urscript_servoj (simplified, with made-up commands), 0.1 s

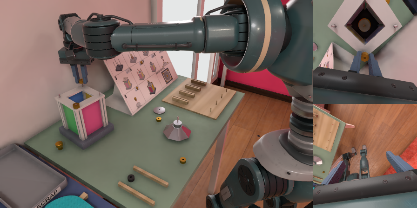R joints 92 53 -62 120 -73 115 -109, 357 -215 383, 0 0 -100, 0 -100 0, 110. L joints 70 83 -77 63 -89 84 144, 379 654 188, 0 0 -100, 27 96 0, 20. Torso joints 459. Base. Camera -458 493 614, 82 -12 -55, -15 -99 0
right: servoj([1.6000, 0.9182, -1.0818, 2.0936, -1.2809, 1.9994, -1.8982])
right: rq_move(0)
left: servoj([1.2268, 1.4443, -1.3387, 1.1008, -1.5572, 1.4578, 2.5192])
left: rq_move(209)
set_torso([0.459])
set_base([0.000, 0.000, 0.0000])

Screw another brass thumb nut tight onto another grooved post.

left: servoj([1.2232, 1.4440, -1.3399, 1.1006, -1.5558, 1.4526, 2.5193])
left: rq_move(229)
set_base([0.000, 0.000, -0.0002])
